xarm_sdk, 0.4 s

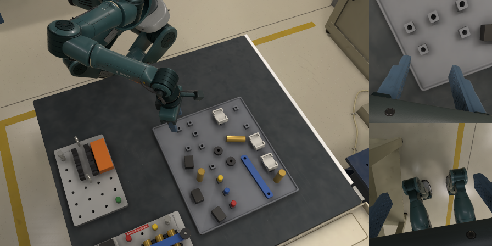R 416 -29 228, 0 0 -100, 0 -100 0, 110. L 152 616 98, -14 9 -99, 78 63 -6, 52. Base. Camera 516 1039 1034, -35 -37 -86, -77 63 4
right.set_servo_cartesian([415.7, -29.0, 228.4, -180.0, 0.0, 0.0])
right.set_gripper_position(850)
left.set_servo_cartesian([151.9, 616.4, 98.3, -176.7, -8.9, 128.4])
left.set_gripper_position(404)
base.move(0.0, 0.0, 0.0)

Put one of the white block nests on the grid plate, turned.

right.set_servo_cartesian([415.6, -28.9, 228.4, -180.0, 0.0, 0.0])
left.set_servo_cartesian([83.3, 636.4, 96.1, -177.7, -11.9, 144.2])
